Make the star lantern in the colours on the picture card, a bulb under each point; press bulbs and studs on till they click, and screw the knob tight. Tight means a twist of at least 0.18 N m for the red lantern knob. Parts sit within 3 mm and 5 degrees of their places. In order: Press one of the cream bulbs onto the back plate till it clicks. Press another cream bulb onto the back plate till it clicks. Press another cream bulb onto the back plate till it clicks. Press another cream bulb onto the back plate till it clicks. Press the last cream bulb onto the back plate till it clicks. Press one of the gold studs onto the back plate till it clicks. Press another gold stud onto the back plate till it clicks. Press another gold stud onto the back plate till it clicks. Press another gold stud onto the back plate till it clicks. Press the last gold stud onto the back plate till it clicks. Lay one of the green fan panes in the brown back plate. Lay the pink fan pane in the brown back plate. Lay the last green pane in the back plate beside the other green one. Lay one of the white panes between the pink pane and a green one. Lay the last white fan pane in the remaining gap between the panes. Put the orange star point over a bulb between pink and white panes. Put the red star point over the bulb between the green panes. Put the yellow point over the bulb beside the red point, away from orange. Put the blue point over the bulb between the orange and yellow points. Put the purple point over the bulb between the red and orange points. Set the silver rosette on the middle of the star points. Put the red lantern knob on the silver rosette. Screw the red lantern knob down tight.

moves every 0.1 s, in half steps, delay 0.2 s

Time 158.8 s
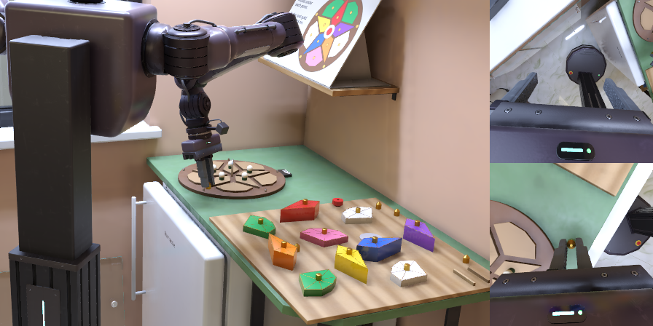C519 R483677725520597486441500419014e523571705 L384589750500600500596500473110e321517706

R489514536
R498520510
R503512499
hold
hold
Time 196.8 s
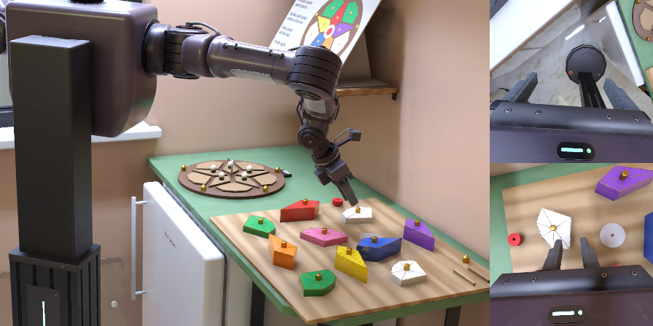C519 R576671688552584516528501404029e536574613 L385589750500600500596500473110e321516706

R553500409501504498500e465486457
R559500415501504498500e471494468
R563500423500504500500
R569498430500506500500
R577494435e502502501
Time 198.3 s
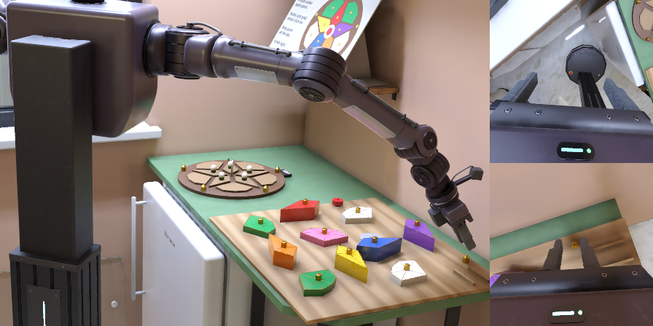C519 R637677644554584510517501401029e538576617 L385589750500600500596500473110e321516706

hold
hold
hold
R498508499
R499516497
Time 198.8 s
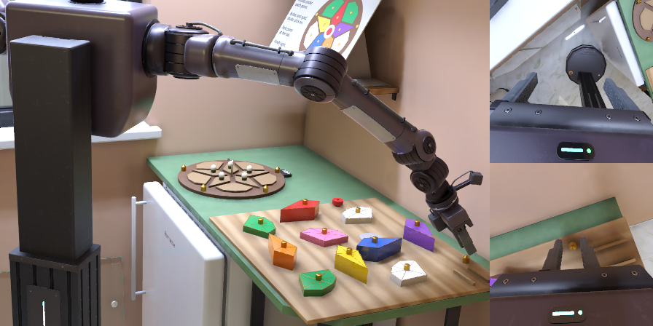C519 R636679644554584509516500401029e539576620 L384589750500600500596500473110e321516706

R499516497e512500526
R497514497e510498525
R494512498e509500521
R494508498500500500471e506502517
R496504499
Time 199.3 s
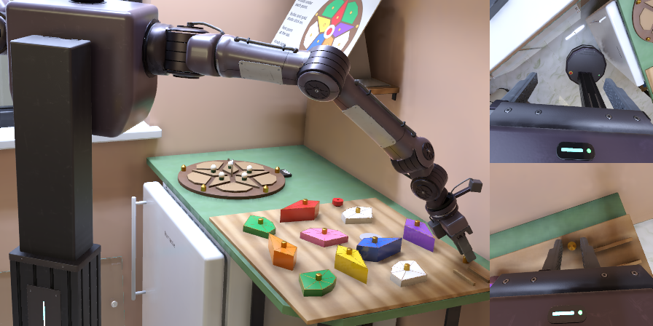C519 R637684644554584509516500401029e541576624 L385589750500600500596500473110e321516706

R499502497
hold
R498498499
hold
hold
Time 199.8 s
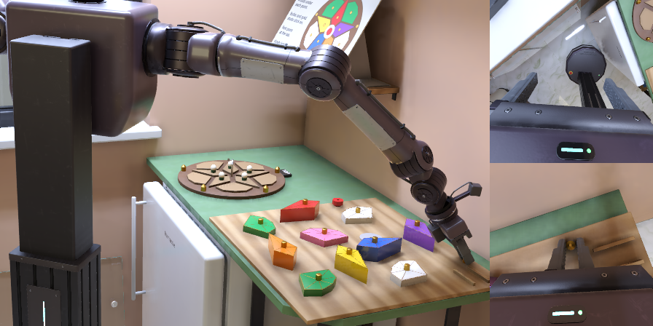C519 R637685643554584509516500401014e542577627 L385589750500600500596500473110e321516706

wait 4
R496496499
hold
R496496499
hold
hold
R498482499
R498468499500496500500e495488483 Le504500501
R496474499500486500500
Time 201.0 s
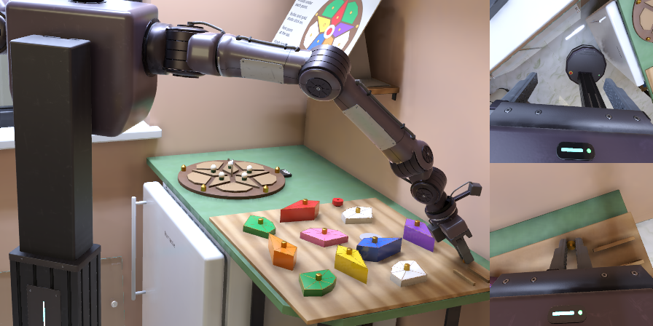C519 R637685643554584509516500401014e542577627 L385589750500600500596500473110e321516706

R494486498500476500500
R495492502502470501500
R496496500500464500500
R498498499500462500500e509502521
R498496499502464501500
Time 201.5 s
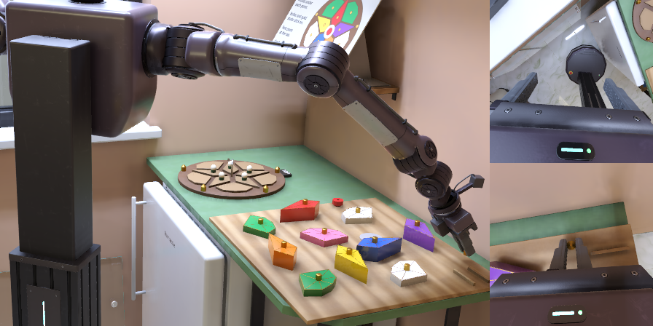C519 R636680644551584520536500407014e541574623 L385589750500600500596500473110e321516706

R494488500500468500500
R494478500501472498500e504500508
R490466498501484498500e500484496 Le501498503
R482462508502494501500
R461464526
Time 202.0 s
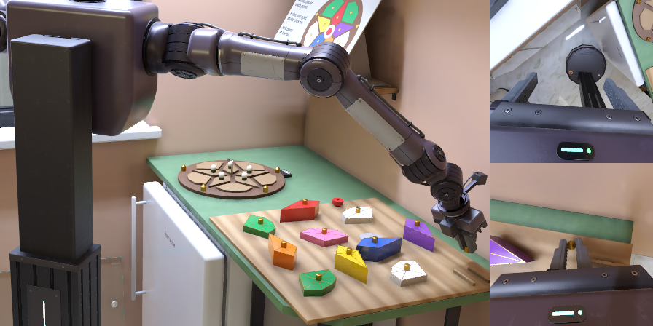C519 R636678644543584534562500422014e542575627 L385589750500600500596500473110e321516707

R438472547
R433480550500498500500
R438488541
R448496532
R451500529
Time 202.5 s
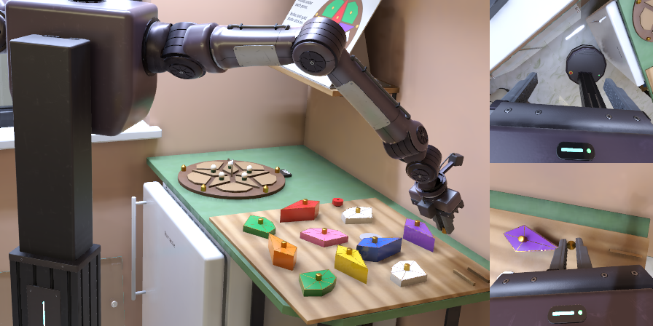C519 R623670653542583535563500423014e537562617 L384589750500600500596500473110e321516707

R442502540
R429500555
R419496564
R417494567e492494493
R419496570e497502497
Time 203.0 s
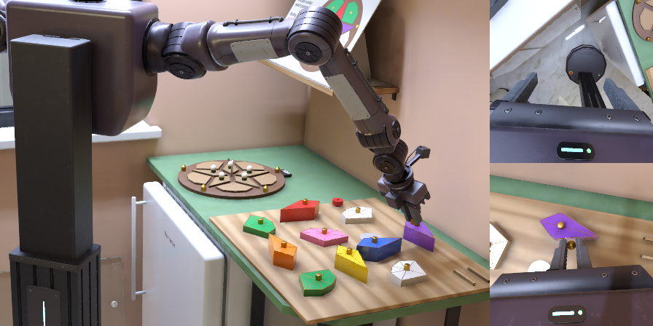C519 R606671666542584535563501423014e534556614 L385589750500600500596500473110e321516707

R420498571e502506501
R422498571
R423500576
R425500577
R425500577
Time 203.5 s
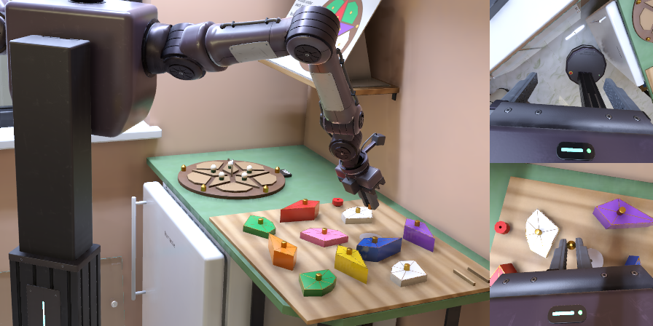C519 R584670686542584535563501423014e534556613 L385589750500600500596500473110e321516706

R428498580
R433496582
R437498583
R440500587
R441500585
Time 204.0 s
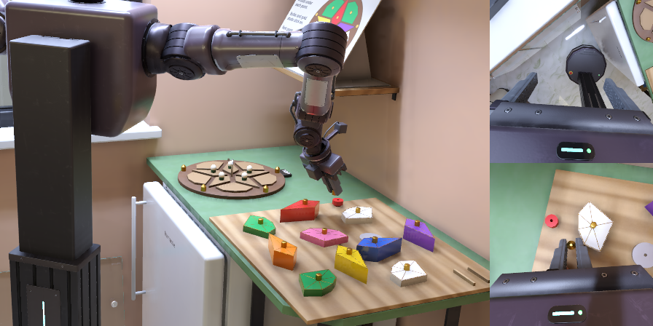C519 R565670708542584535564501423014e539564621 L385589750500600500596500473110e321516706

R440498582
R439496584
R438494586
R438494588e499554602
R438498586498500499500e492548608
